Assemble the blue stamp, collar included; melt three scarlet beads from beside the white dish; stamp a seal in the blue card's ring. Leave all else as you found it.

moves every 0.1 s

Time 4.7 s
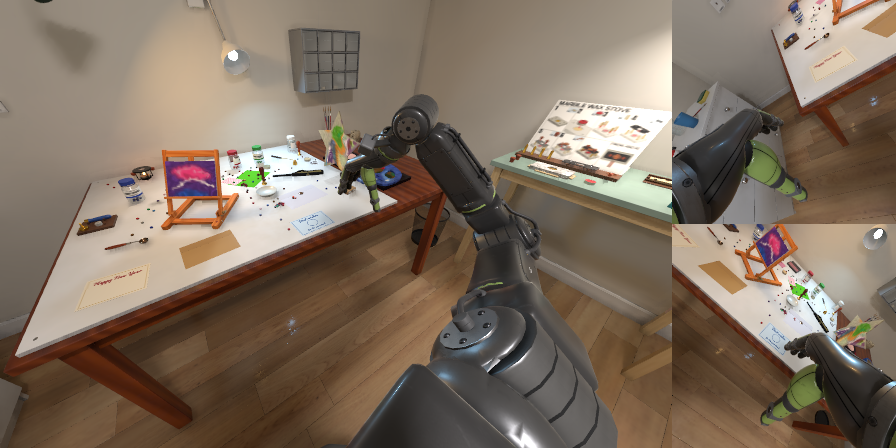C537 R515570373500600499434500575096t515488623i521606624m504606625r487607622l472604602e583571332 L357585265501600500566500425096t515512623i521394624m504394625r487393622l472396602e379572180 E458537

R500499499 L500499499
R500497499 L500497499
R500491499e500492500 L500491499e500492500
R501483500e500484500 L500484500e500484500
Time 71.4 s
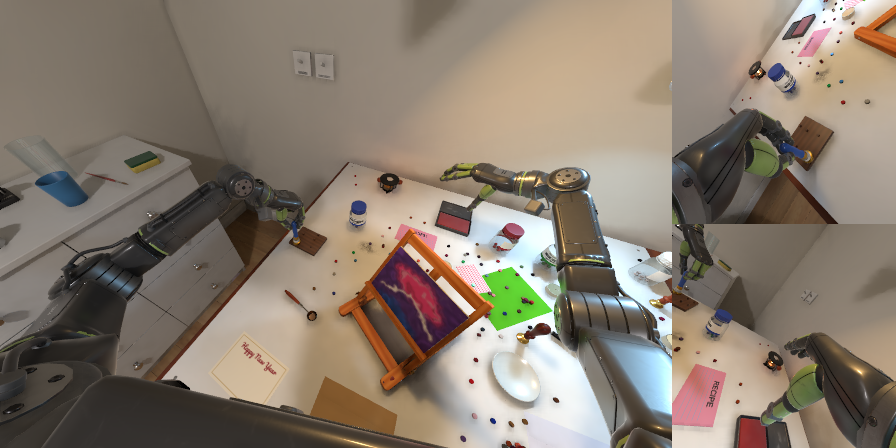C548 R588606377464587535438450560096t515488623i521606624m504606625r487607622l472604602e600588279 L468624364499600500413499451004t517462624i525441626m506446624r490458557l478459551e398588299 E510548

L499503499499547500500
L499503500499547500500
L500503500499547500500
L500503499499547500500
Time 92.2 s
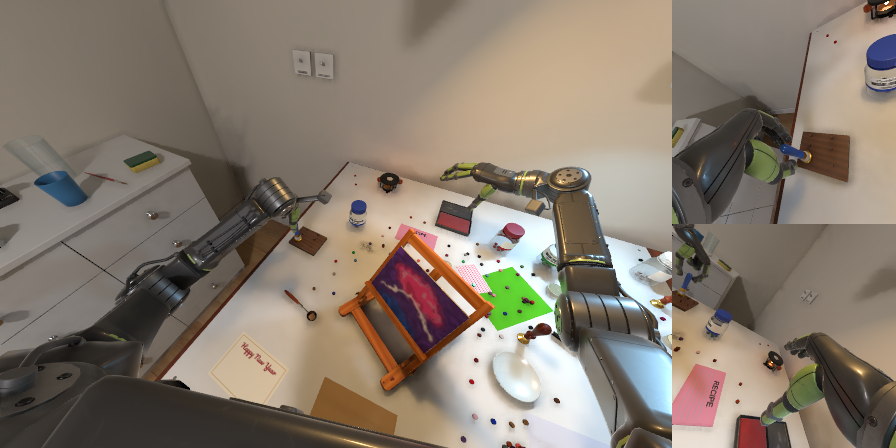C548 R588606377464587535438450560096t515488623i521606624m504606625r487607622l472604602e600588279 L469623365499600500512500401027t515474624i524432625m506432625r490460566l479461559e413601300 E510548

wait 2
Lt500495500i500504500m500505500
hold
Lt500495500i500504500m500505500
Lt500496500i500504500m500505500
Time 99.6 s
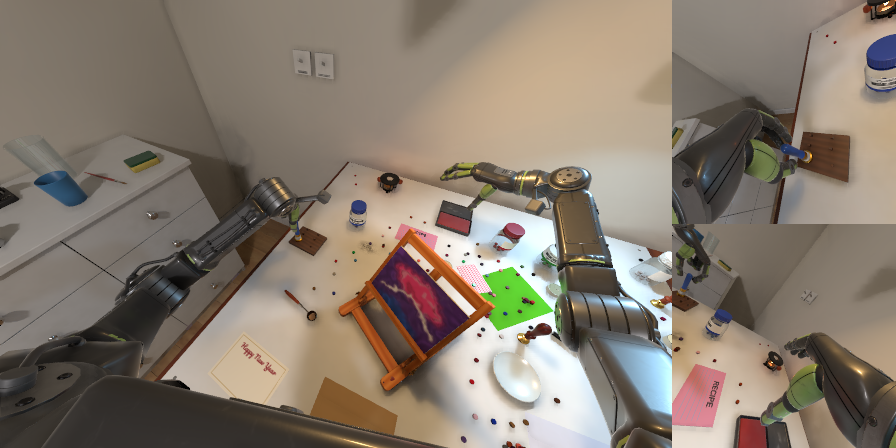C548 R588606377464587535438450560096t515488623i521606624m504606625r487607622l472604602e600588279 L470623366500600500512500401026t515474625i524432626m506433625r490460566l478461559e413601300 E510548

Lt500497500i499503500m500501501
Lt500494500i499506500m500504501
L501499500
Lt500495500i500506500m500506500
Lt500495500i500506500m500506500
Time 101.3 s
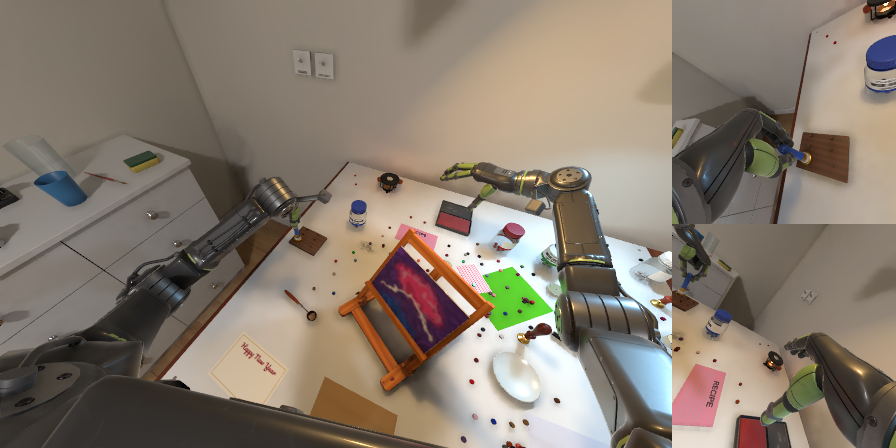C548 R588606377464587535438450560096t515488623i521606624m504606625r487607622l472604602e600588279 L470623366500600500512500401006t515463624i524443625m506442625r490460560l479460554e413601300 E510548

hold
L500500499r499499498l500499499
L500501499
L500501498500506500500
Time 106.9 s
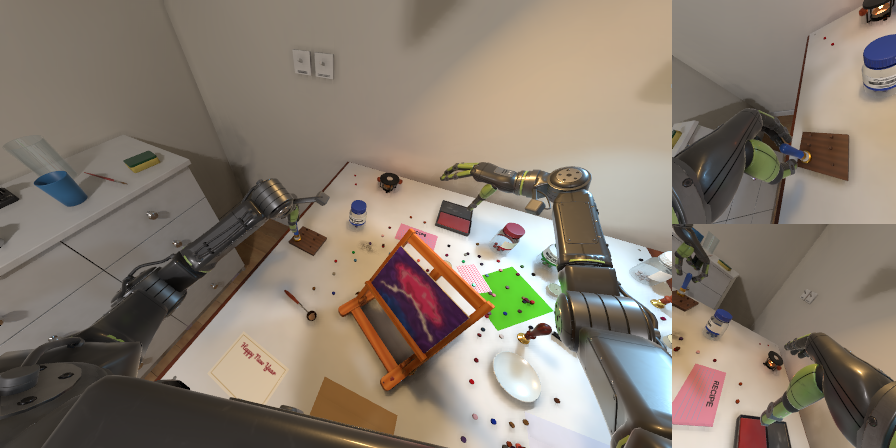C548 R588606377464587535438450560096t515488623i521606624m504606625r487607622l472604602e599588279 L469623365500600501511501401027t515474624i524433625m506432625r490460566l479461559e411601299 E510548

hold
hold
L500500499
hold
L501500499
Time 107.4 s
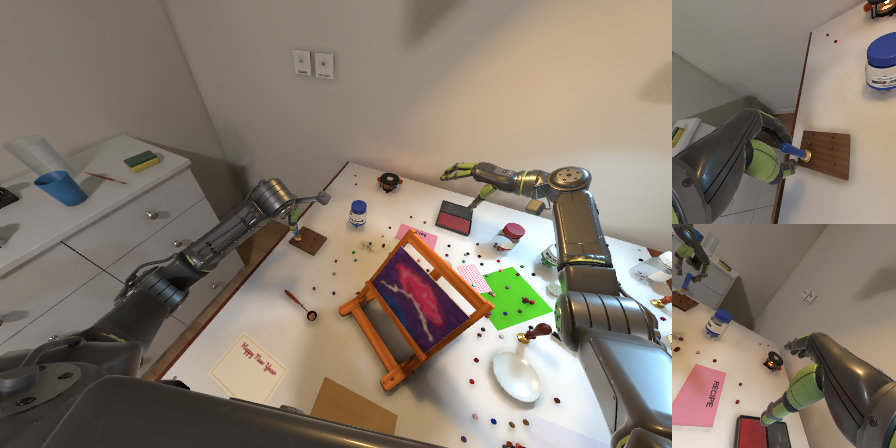C548 R588606377464587535438450560096t515488623i521606624m504606625r487607622l472604602e600588279 L469623365499600500512500401027t515474624i524433625m506432625r490460566l479461559e413601300 E510548

L501500499
L500500499
hold
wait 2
L500499500t500495500i500505500m500505500
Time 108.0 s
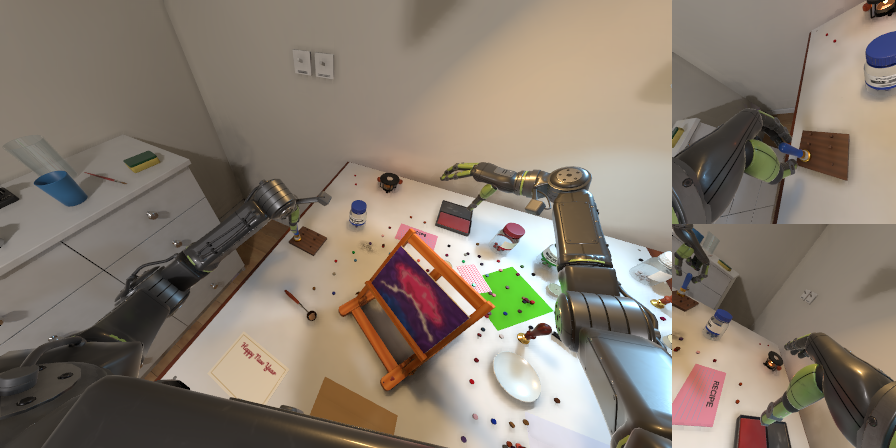C548 R588606377464587535438450560096t515488623i521606624m504606625r487607622l472604602e600588279 L469624365499600500512500401027t515474624i524433625m506432625r490460566l479461559e413601300 E510548

L500499501
L500499501i500505500m500505500
Lt499496500i500505500m500505500
Lt499496500i500505500m500505500
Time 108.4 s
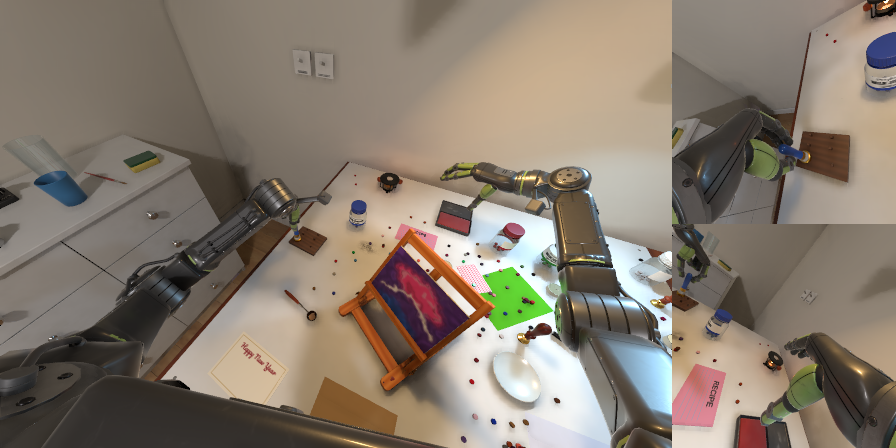C548 R588606377464587535438450560096t515488623i521606624m504606625r487607622l472604602e600588279 L469624366499600500512500401016t515469624i524439625m506438625r490460566l479461559e413601300 E510548

Lt500496500i500505500m500505500
Lt500495500i499506500m500506500
Lt501500500i499504500m500501500
Lt501491497i499504498m500504498r500500499
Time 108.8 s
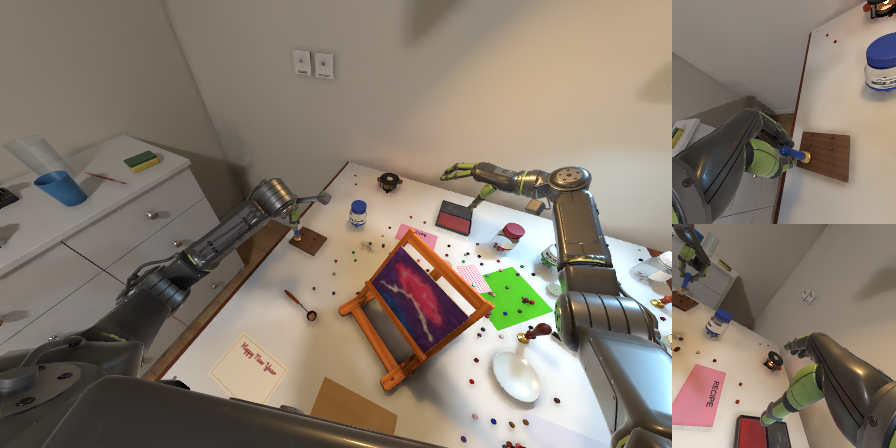C548 R588606377464587535438450560096t515488623i521606624m504606625r487607622l472604602e600588279 L469624366499600500512500401010t515467625i524444626m506442626r490460566l479461559e413601300 E510548

Lt502482493i498507496m500507495r500500497l500500498
Lt502479492i498508496m499508495l501500497
Lt501485495i498507498m499507497r500500497
L499498499i498508497r500500497l501499497
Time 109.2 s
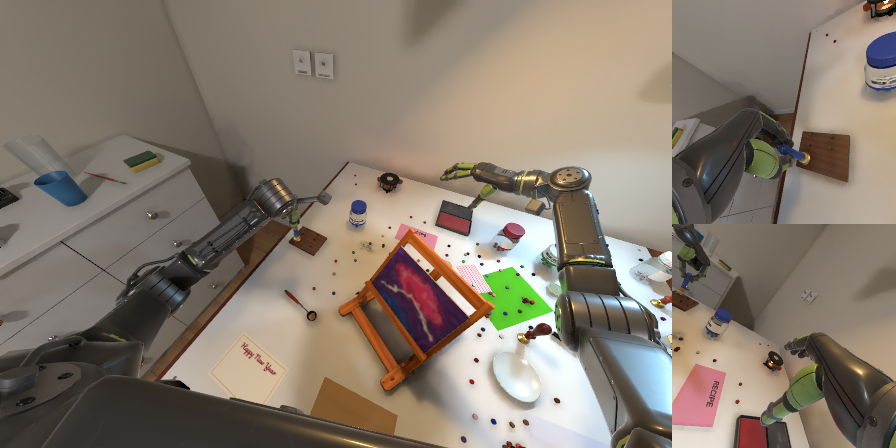C548 R588606377464587535438450560096t515488623i521606624m504606625r487607622l472604602e600588279 L469624365499600500512500401007t515464624i524443626m505442625r490460563l479461556e413601300 E510548

L499497499t501486495m500507497r500500497
Lt501485495r500500497l500500498
L499498500m500508496r500500497l500500498
Lt501484494i499509496l500500498
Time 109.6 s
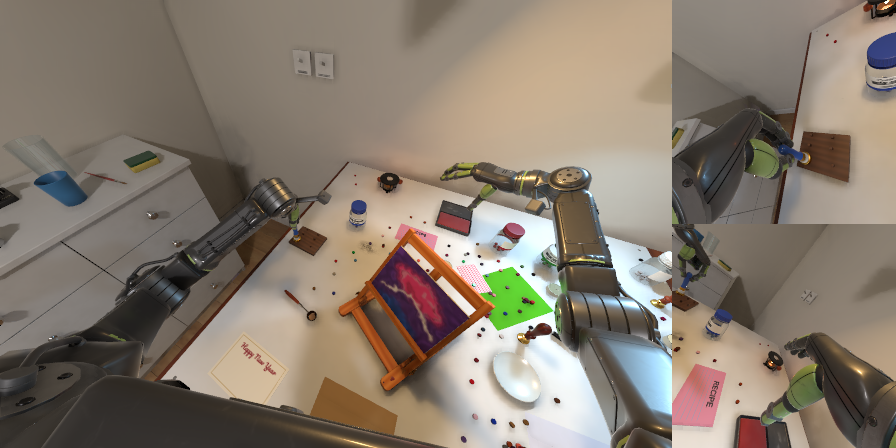C548 R588606377464587535438450560096t515488623i521606624m504606625r487607622l472604602e600588279 L469624366499600500512500401007t515464624i523443625m506443625r490460560l479460554e413601300 E510548

Lr500499497l500499498
Lt502483494i498509497l500499498
hold
Lt502482493m500509496r499499499l500499499
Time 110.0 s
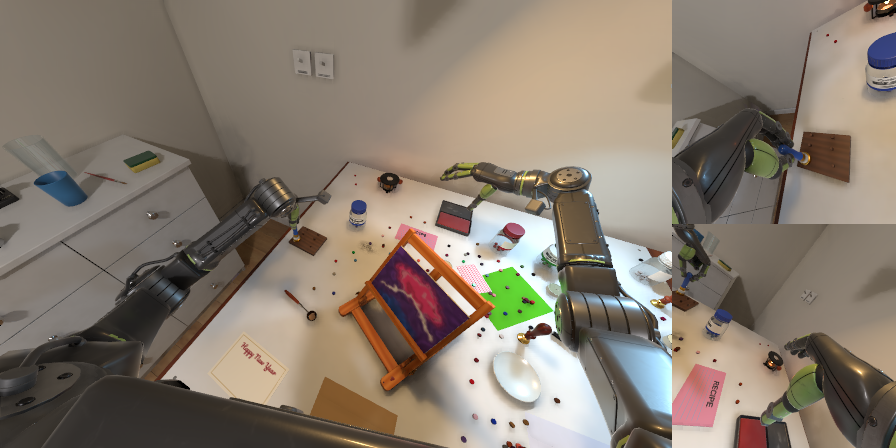C548 R588606377464587535438450560096t515488623i521606624m504606625r487607622l472604602e600588279 L469624366499600500512500401006t515464624i524444625m506443625r490459557l478459552e413601300 E510548

L500500498i498509496
L499502498500502500500i498510496r500498499
L499502499500516500500t502481493
L499501499499534500500m500510495
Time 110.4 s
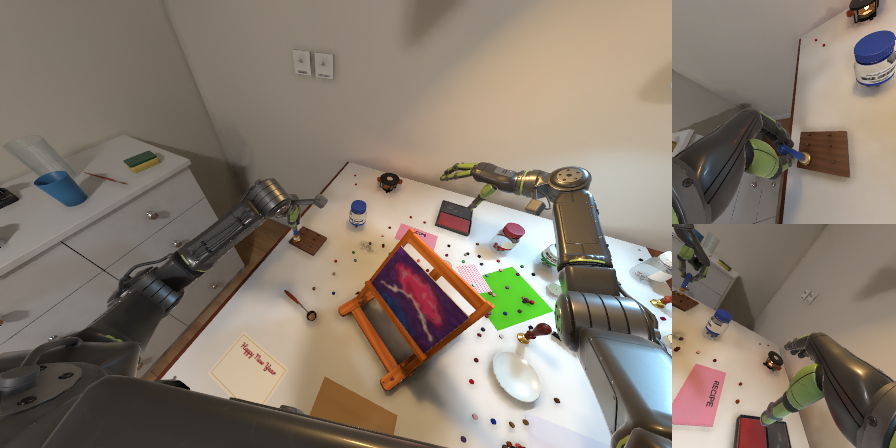C548 R588606377464587535438450560096t515488623i521606624m504606625r487607622l472604602e600588279 L469624366499600500502500400006t515464624i524444625m506443625r490457556l478459551e410600299 E510548

L498502499499544500500t502480492
L497502499499547499500
L498502499499547499500
L498503499499546500500
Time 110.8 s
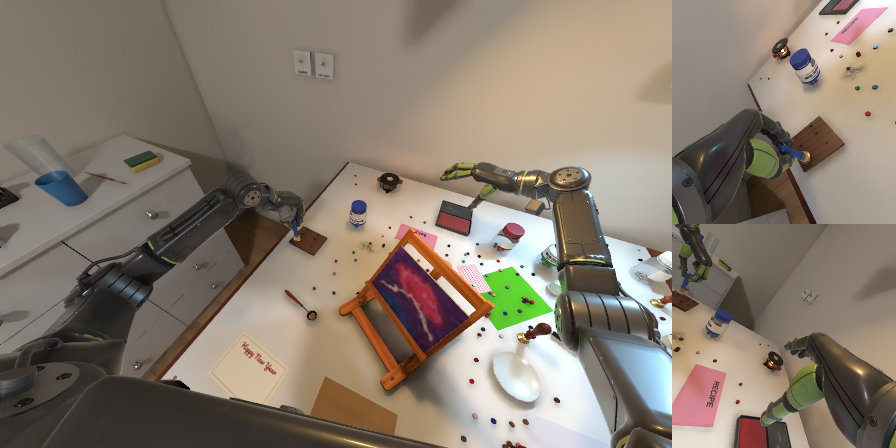C548 R589606377464587535438450560096t515488623i521606624m504606625r487607622l472604602e600588279 L469624366499600500433499426006t515464624i524444625m507443625r490457556l478459551e400593297 E510548

L498503499499546500500
L498503499499547500500
L499504499499547500500
L499504499498547500500
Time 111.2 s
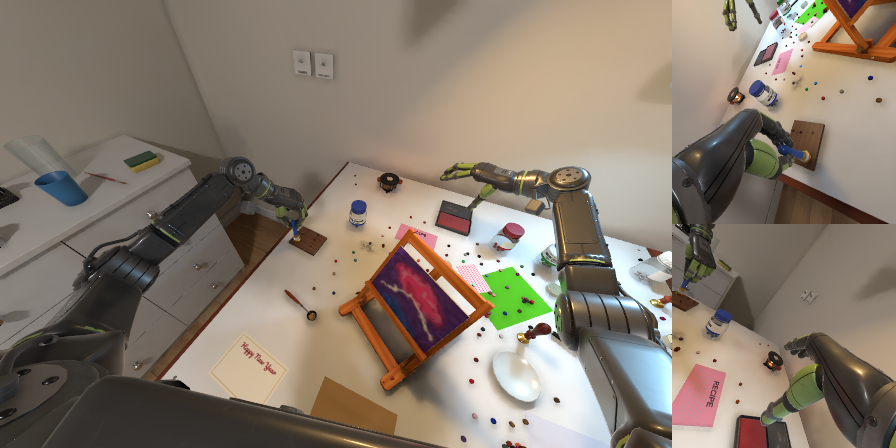C548 R588606377464587535438450560096t515488623i521606624m504606625r487607622l472604602e600588279 L469624366499600501403499477006t515464624i524444625m507442625r490457556l478459551e403588303 E510548

L499504499498548500500
L499504499499548500500
L499504498499547501500
L499504498499547501500
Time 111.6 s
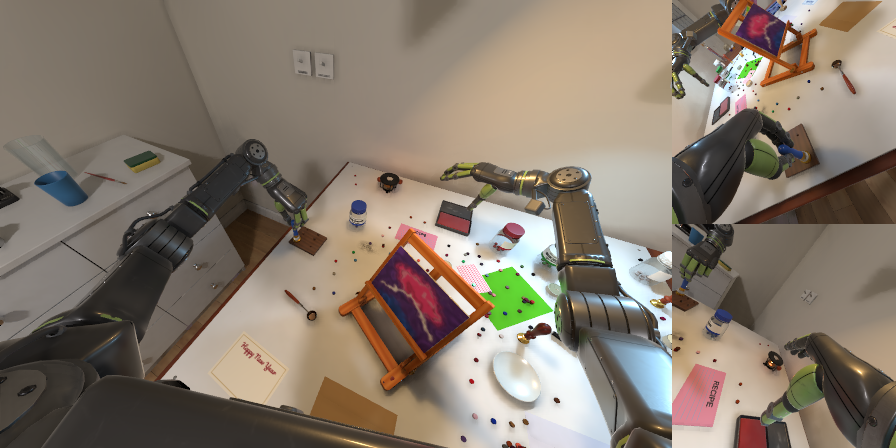C548 R588606377464587535438450560096t515488623i521606624m504606625r487607622l472604602e600588279 L468624366500600501415500553006t515464624i524444625m507442625r490457556l478459551e417583314 E510548

L499503499499538501500
L498503499499520501500
L498503498
hold
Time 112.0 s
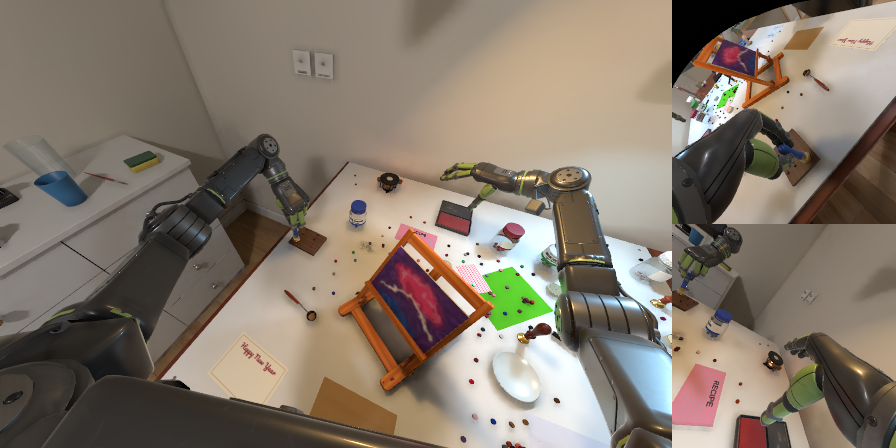C548 R588606377464587535438450560096t515488623i521606624m504606625r487607622l472604602e600588279 L468624366500600500432500573006t515464624i524444625m507442625r490457556l478459551e426579319 E510548

hold
L499499499500500500500
hold
hold
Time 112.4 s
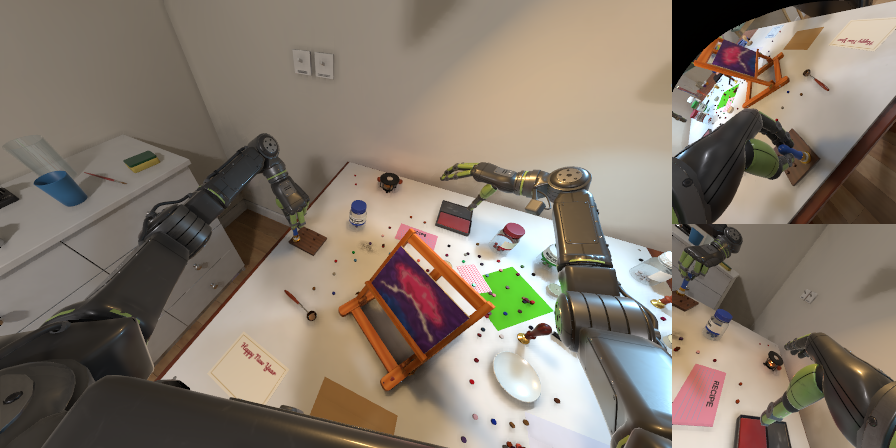C548 R588606377464587535438450560096t515488623i521606624m504606625r487607622l472604602e600588278 L468624366501600500432500573006t515464624i524444625m507442625r490457556l478459551e426579319 E510548

hold
Lt501481493
L500501498t501491497i499505498m499505498
L499502498500500501500t500501500i500499500m500499500
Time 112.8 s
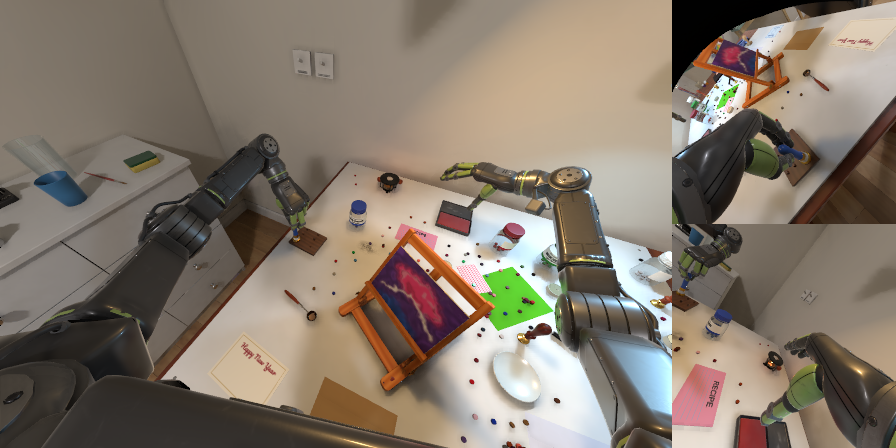C548 R588606377464587535438450560096t515488623i521606624m504606625r487607622l472604602e600588279 L468624366501600500432500573006t515464624i524444625m507442625r490457556l478459551e426579319 E510548

L499503498t500502500i500497500m500497500
Lt500504500i500495500m501495500
L500500499t500508500i500490500m500491500r500501502l500501501
Lt500508500r500501504l500501503
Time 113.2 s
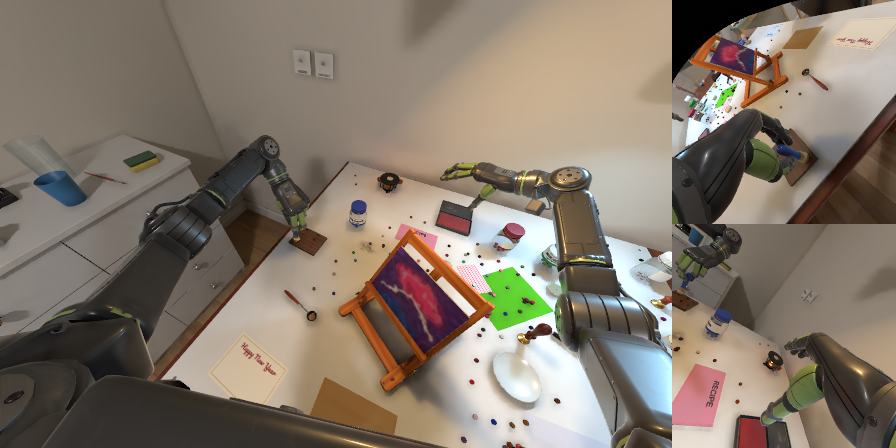C548 R588606377464587535438450560096t515488623i521606624m504606625r487607622l472604602e600588278 L468625366500600500432500573020t515470624i524436625m507435625r490458557l478459552e426579319 E510548

Lt500505500r500503505l501503504
Lm500499500r500501506l501501505
hold
Lr500500504l500500503
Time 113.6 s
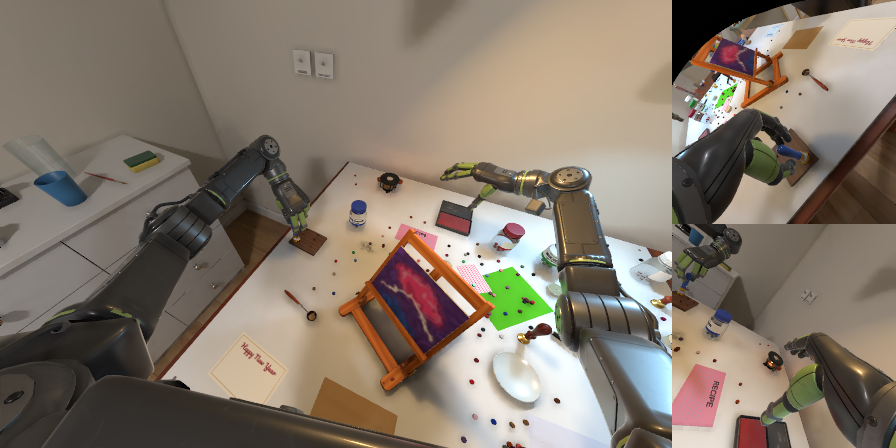C548 R588606377464587535438450560096t515488623i521606624m504606625r487607622l472604602e600588278 L468625366500600500432500573027t515474624i524432625m507432625r490459563l479461557e426579319 E510548

L500499499500486500500
L500500499500463501500l500500502
L498500499501448501500r500500501l500500502
L498498500501444500500
